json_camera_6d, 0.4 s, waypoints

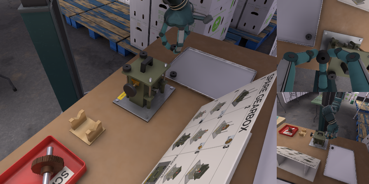R 132 -165 695, 0 71 70, -81 42 -42, 24, tips 0 -20 151, 18 10 152, -17 10 151. Base. Camera 571, 1 -71 -70
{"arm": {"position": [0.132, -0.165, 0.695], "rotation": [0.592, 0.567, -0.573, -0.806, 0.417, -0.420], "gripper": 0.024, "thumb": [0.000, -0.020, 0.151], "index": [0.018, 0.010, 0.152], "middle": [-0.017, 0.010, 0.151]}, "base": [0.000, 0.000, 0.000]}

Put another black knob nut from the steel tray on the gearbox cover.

{"arm": {"position": [0.105, -0.135, 0.664], "rotation": [0.588, 0.572, -0.571, -0.809, 0.409, -0.423], "gripper": 0.009, "thumb": [0.000, 0.000, 0.141], "index": [-0.010, -0.006, 0.133], "middle": [0.009, -0.004, 0.135]}, "base": [0.000, 0.000, 0.000]}
